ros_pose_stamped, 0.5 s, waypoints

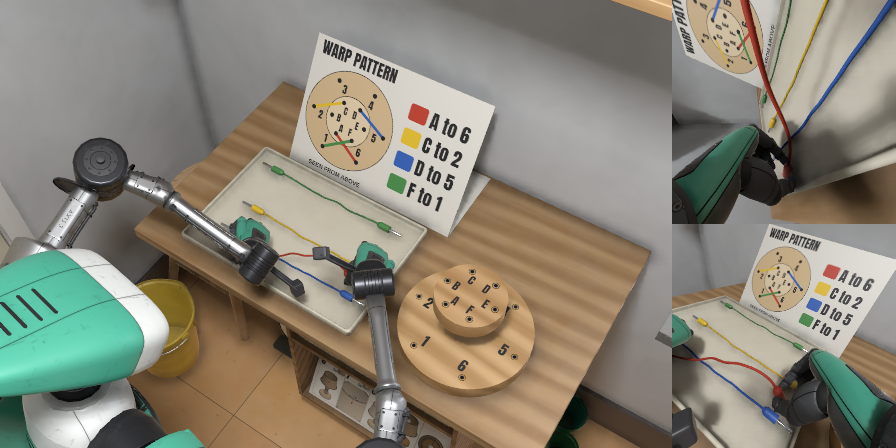R 608 -31 68, -15 34 -93, 91 41 0, 2, tips 16 35 124, 16 59 125, 7 45 63, -10 43 56, -22 42 51. L 503 203 22, -28 58 -76, -90 -44 0, 7, tips 15 -31 124, 15 -63 126, 6 -44 74, -10 -40 66, -21 -39 60. Base. Camera 60 -647 1356, 38 45 -80, 72 -69 -5
right_pose: {position: {x: 0.6079, y: -0.0310, z: 0.0677}, orientation: {x: -0.535, y: -0.823, z: -0.105, w: 0.161}}
right_gripper: {position: 0.0022}
right_thumb: {thumb_x: 0.0162, thumb_y: 0.0351, thumb_z: 0.1241}
right_index: {index_x: 0.0158, index_y: 0.0594, index_z: 0.1252}
right_middle: {middle_x: 0.0066, middle_y: 0.0451, middle_z: 0.0628}
right_ring: {ring_x: -0.0099, ring_y: 0.0429, ring_z: 0.0558}
right_little: {little_x: -0.0218, little_y: 0.0420, little_z: 0.0505}
left_pose: {position: {x: 0.5033, y: 0.2028, z: 0.0224}, orientation: {x: -0.798, y: 0.495, z: 0.291, w: 0.183}}
left_gripper: {position: 0.0073}
left_thumb: {thumb_x: 0.0148, thumb_y: -0.0312, thumb_z: 0.1243}
left_index: {index_x: 0.0152, index_y: -0.0634, index_z: 0.1257}
left_middle: {middle_x: 0.0063, middle_y: -0.0435, middle_z: 0.0739}
left_ring: {ring_x: -0.0098, ring_y: -0.0400, ring_z: 0.0659}
left_little: {little_x: -0.0214, little_y: -0.0390, little_z: 0.0597}
base: {forward: 0.0000, left: 0.0000, turn_left: 0.000}

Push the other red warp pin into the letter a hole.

right_pose: {position: {x: 0.6088, y: -0.0306, z: 0.0669}, orientation: {x: -0.535, y: -0.823, z: -0.105, w: 0.161}}
right_gripper: {position: 0.0002}
right_thumb: {thumb_x: 0.0179, thumb_y: 0.0481, thumb_z: 0.1201}
right_index: {index_x: 0.0177, index_y: 0.0473, index_z: 0.1212}
right_middle: {middle_x: 0.0066, middle_y: 0.0452, middle_z: 0.0628}
right_ring: {ring_x: -0.0101, ring_y: 0.0431, ring_z: 0.0558}
right_little: {little_x: -0.0214, little_y: 0.0421, little_z: 0.0504}
left_pose: {position: {x: 0.5032, y: 0.2029, z: 0.0230}, orientation: {x: -0.798, y: 0.495, z: 0.292, w: 0.183}}
left_gripper: {position: 0.0000}
left_thumb: {thumb_x: 0.0149, thumb_y: -0.0335, thumb_z: 0.1243}
left_index: {index_x: 0.0162, index_y: -0.0574, index_z: 0.1257}
left_middle: {middle_x: 0.0061, middle_y: -0.0435, middle_z: 0.0743}
left_ring: {ring_x: -0.0099, ring_y: -0.0401, ring_z: 0.0652}
left_little: {little_x: -0.0208, little_y: -0.0389, little_z: 0.0600}
